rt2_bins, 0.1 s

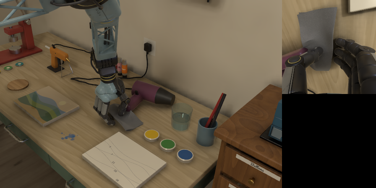R 730 -50 776, 11 -3 -99, -97 22 -12, 30, tips 0 -28 176, 30 26 178, 0 26 178, -30 26 177. Camera 40 -830 1534, 62 57 -53, 69 -73 2

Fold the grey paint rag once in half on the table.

0 130 128 128 128 128 128 222 128 130 128 128 125 128 128 125 128 128 125 128
